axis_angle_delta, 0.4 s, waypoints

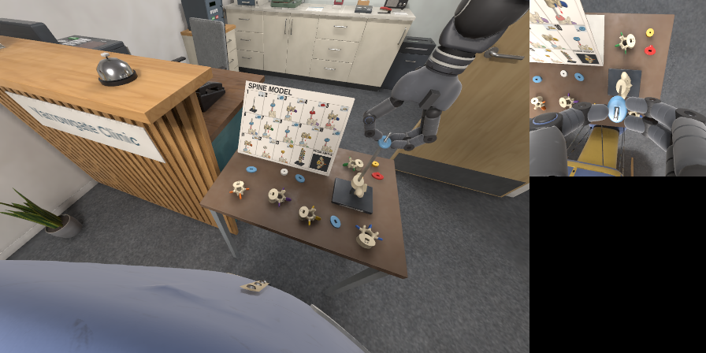R 596 -102 267, 0 7 -100, 8 -99 -7, 23, tips 0 -25 159, 15 20 160, -15 21 160. Base. Camera 124 28 575, 57 27 -78, 43 -90 0

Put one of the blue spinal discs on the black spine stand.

position: 0.0 -0.1 -1.0; rotation: -0.42 0.20 -0.88 0.9; gripper: 0.9; thumb: 0.0 0.3 -0.1; index: 0.0 -0.2 -0.1; middle: 0.0 -0.2 -0.1
base: 0.0 0.0 0.0
